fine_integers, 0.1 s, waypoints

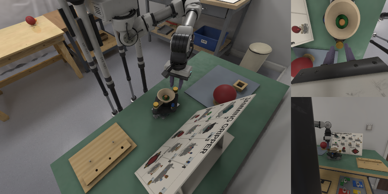R 611 -13 121, 0 0 -100, -96 -29 0, 31. Base. Camera 887 -409 618, -51 38 -77, 67 73 -9
61052,-1339,12130,-25149,18743,17,3080,0,0,0

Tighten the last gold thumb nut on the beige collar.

61037,-1299,12196,-29198,11470,38,3080,28,35,0
